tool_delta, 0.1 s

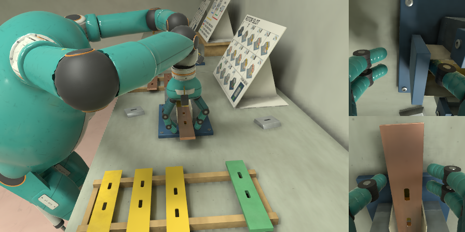R 13 354 684, 0 100 10, -100 0 -3, 49, tips 0 -34 146, 12 32 147, -12 32 146. L 6 349 918, 1 100 -1, 4 -1 -100, 49, tips 0 34 145, 12 -32 147, -12 -32 147. Base. Camera 401, -2 43 90, 100 5 0

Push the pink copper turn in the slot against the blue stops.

R521500498500503500501t500501500i500500500m500500500 L500500503501500500502t500502501i500500500m500500500 B500500500
